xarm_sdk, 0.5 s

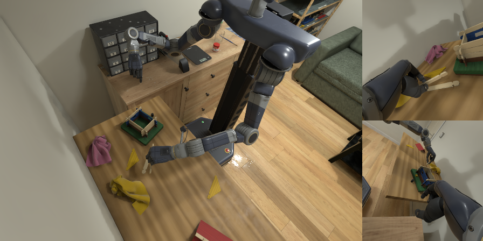R 465 -299 133, 5 15 -99, 34 93 16, 21, tips 15 22 124, 15 72 126, 6 43 74, -10 40 66, -21 39 60. L 638 153 70, 32 -26 -91, -81 41 -41, 0, tips 15 -36 124, 17 -52 125, 7 -44 71, -9 -41 63, -21 -39 56. Base. Camera 777 496 904, -37 -44 -82, -83 55 8
right.set_servo_cartesian([465.0, -299.4, 132.6, 170.8, -0.2, 159.9])
right.set_gripper_position(186)
right.move_thumb(15.3, 21.7, 124.4)
right.move_index(15.2, 72.0, 125.9)
right.move_middle(6.4, 43.5, 74.1)
right.move_ring(-10.1, 40.2, 66.2)
right.move_little(-21.2, 38.7, 59.6)
left.set_servo_cartesian([637.6, 153.1, 70.4, -155.7, -4.6, -119.1])
left.set_gripper_position(0)
left.move_thumb(15.1, -35.8, 123.9)
left.move_index(16.6, -51.9, 125.3)
left.move_middle(6.7, -44.0, 70.7)
left.move_ring(-9.5, -40.7, 62.8)
left.move_little(-20.9, -39.2, 56.5)
base.move(0.0, 0.0, 0.0)

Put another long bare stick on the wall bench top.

right.set_servo_cartesian([465.0, -299.5, 132.5, 170.9, -0.2, 159.9])
right.set_gripper_position(184)
right.move_thumb(15.4, 21.8, 124.4)
right.move_index(15.1, 72.1, 125.9)
right.move_middle(6.3, 43.4, 74.1)
right.move_ring(-10.2, 39.7, 66.2)
right.move_little(-20.9, 38.7, 59.7)
left.set_servo_cartesian([643.2, 166.2, 22.7, -150.2, -2.1, -131.2])
left.move_thumb(15.3, -38.4, 123.4)
left.move_index(16.5, -50.2, 125.1)
left.move_middle(6.7, -43.9, 70.6)
left.move_ring(-9.5, -40.8, 62.7)
left.move_little(-21.1, -39.3, 56.8)
